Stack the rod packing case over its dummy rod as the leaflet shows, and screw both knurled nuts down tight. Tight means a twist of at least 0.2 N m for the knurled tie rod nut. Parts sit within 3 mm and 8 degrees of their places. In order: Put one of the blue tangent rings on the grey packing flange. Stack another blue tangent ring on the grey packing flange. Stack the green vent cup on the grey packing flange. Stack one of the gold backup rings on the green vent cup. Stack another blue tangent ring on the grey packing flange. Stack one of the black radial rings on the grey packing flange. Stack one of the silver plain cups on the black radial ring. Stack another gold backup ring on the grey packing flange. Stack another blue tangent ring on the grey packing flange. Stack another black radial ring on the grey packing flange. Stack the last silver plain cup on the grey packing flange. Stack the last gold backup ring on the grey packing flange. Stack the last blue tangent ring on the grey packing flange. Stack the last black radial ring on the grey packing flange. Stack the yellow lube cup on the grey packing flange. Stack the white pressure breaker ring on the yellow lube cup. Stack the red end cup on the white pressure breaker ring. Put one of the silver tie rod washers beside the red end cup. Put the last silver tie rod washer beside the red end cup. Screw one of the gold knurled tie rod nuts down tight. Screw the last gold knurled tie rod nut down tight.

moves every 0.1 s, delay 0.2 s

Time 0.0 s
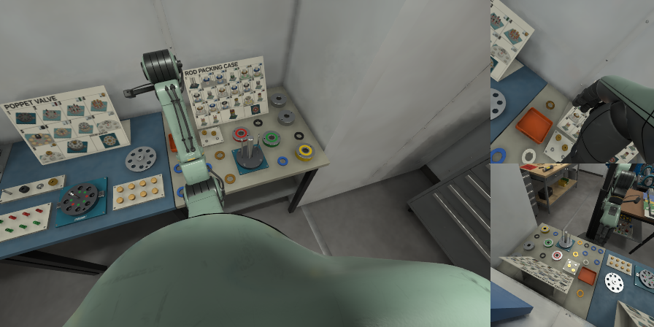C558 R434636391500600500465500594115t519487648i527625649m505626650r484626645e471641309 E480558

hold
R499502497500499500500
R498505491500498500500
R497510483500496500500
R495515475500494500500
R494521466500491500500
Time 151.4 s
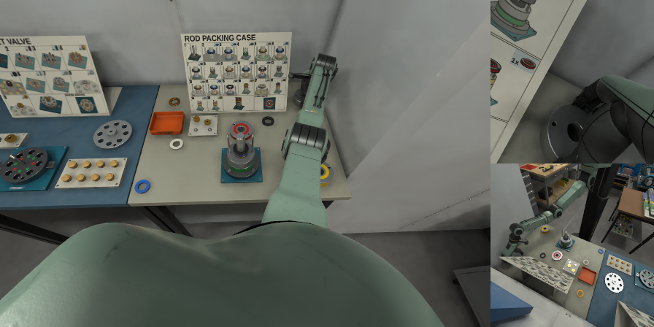C558 R565667443500600500520500598088t520504649i528611650m505611650r484606645e536610331 E534558

R500496500
R500492499
R500487500
R500483500
R500479499
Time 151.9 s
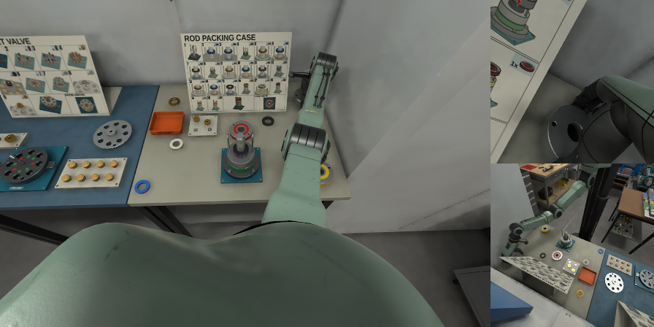C558 R565665442500600500520500598088t520504649i528611650m505611650r484606645e536610330 E534558

R500481498
R500488499
hold
hold
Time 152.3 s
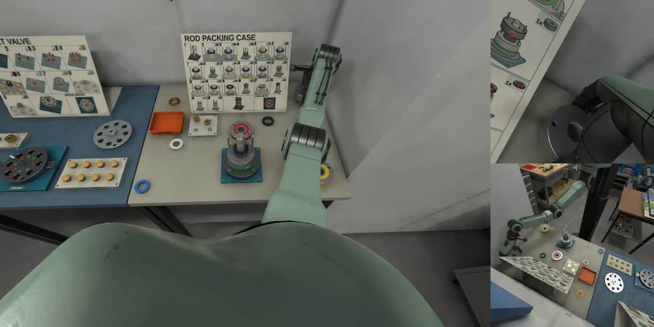C558 R565658442500600500520500598088t520504649i528611650m505611650r484606645e536610330 E534558

hold
hold
R500495499
R500490499e500493500
R500485500e500485500
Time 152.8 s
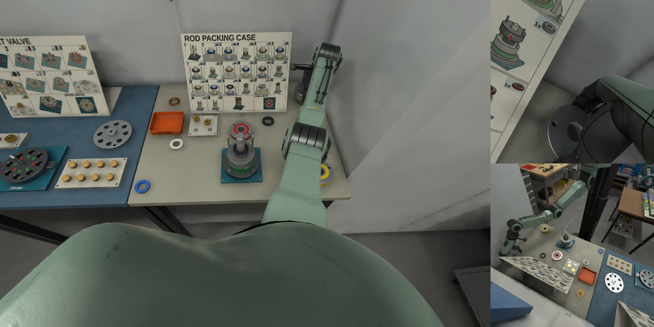C558 R565658442500600500520500598088t520504649i528611650m505611650r484606645e536609330 E534558

R500480500e500481500
R500476499e500481500
R500474499e500480500
R500475500e500479500
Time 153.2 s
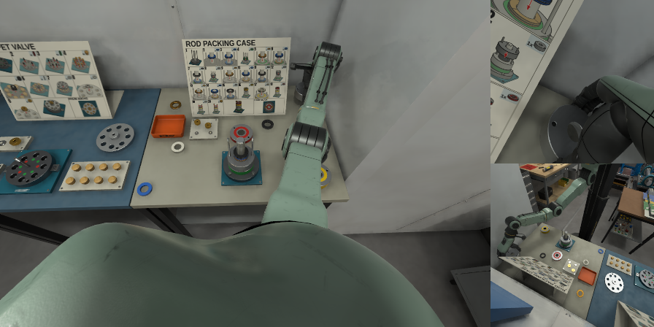C558 R565657442500600500520500598088t520504649i528611650m505611650r484606645e536609331 E534558

R500479500e500480500
R500482499e500482500
R500480499e500482500
R500479500e500481500
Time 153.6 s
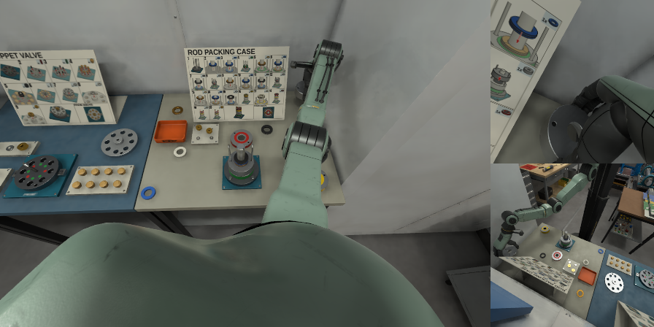C558 R565656442500600500520500598088t520504649i528611650m505611650r484606645e536609331 E534558

R500480500e500481500
R499481499e500482500
R500480499e500482500
R500480500e500481500
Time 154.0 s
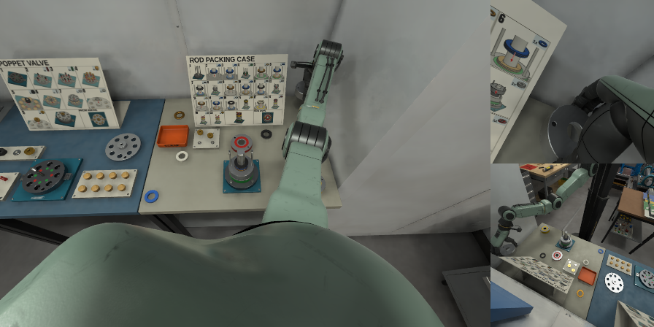C558 R565656442500600500520500598088t520504649i528611650m505611650r484606645e536610331 E534558

R500479500e500481500
R500480499e500482500
R500481499e500482500
R500481499e500481500
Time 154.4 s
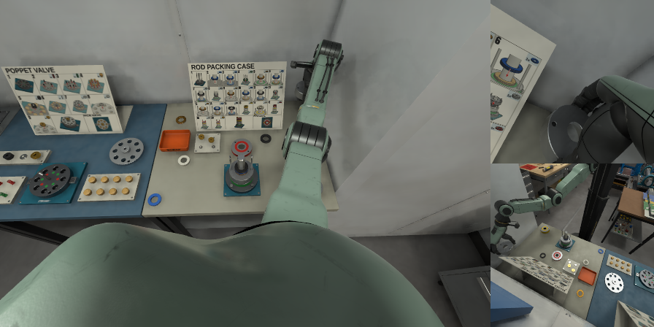C558 R565656442500600500520500598088t520504649i528611650m505611650r484606645e536609331 E534558

R500479500e500480500
R500479500e500481500
R500480499e500482500
R500480499e500482500
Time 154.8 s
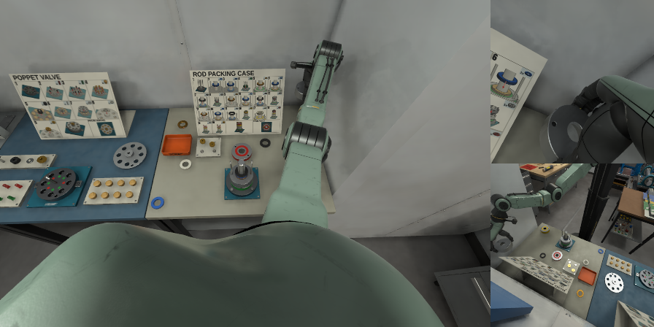C558 R565656442500600500520500598088t520504649i528611650m505611650r484606645e536609331 E534558

R500481500e500482500
R499485500e499483500
R499490499e499487499
R500495499
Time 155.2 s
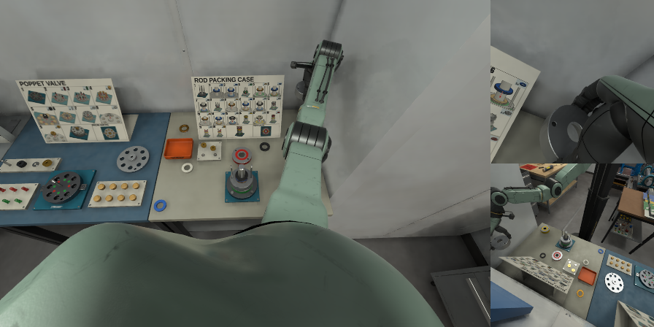C558 R565657442500600500520500598088t520504649i528611650m505611650r484606645e536609331 E534558

hold
hold
hold
hold
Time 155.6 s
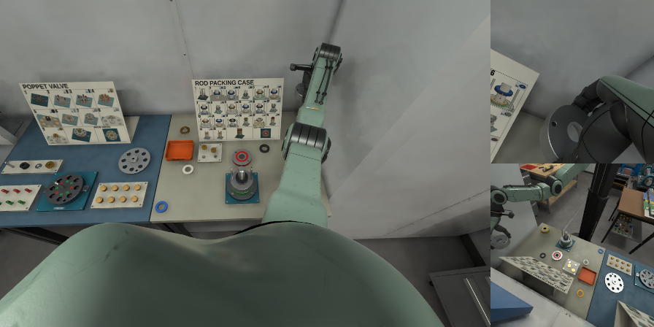C558 R565658442500600500520500598088t520504649i528611650m505611650r484606645e536610330 E534558

R497497496
R493498492
R488499486
R484499480
R479500475500500499500
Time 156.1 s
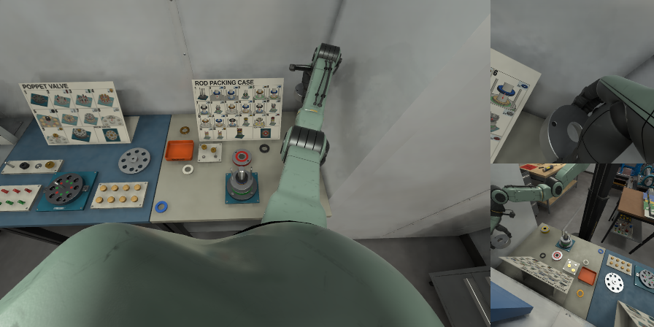C558 R564658441500600500520500598088t520504649i528611650m505611650r484606645e535613329 E534558

R477501472
R475502469500500500500
R473503465
R470503462
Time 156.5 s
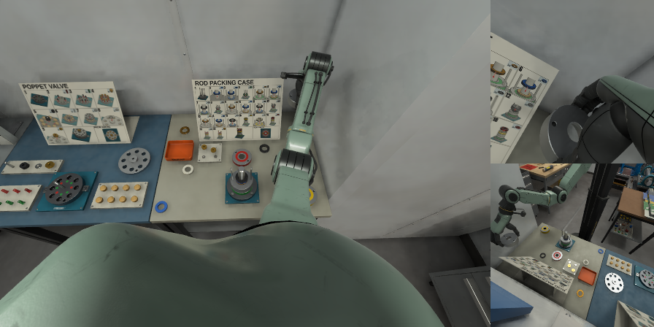C558 R554659429501600501521499598088t520504649i528611650m505611650r484606645e528632318 E534558

R469502462
R468502461499501500500
R469501461t502533498i498480500m501487499
R469501461
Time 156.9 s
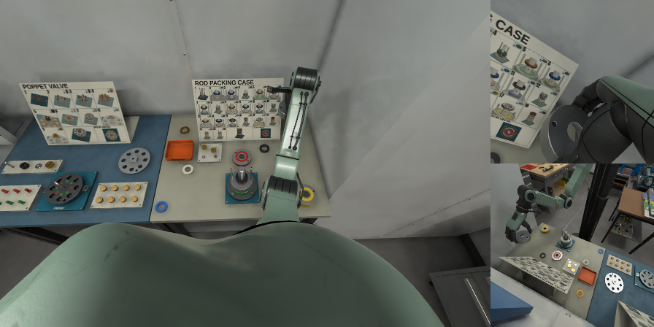C558 R541660413501600502521498598088t520504649i528611650m505611650r484606645e521646305 E534558

R469502461
R468503462499500501500
R469502462
R468502461499500500500
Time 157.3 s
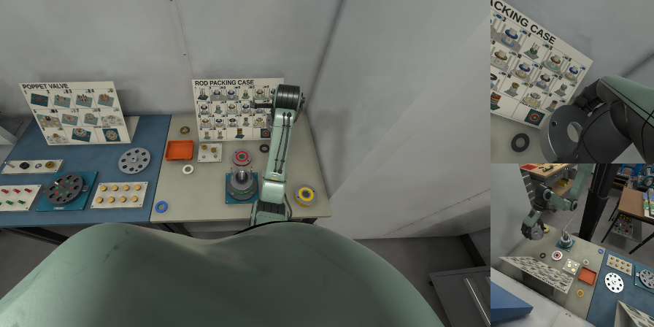C558 R528661395501600502522498598088t520504649i527611650m505611650r484606645e514655292 E534558

R467502460
R468502460499500500500
R469503461
R469504462500500500500
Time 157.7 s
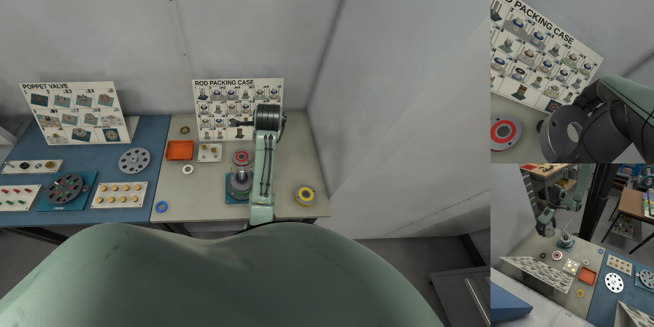C558 R516662380502600503522497597088t520504649i527611650m505611650r484606645e509660282 E534558

R470504464
R474505468499501501500
R479506474
R485507481
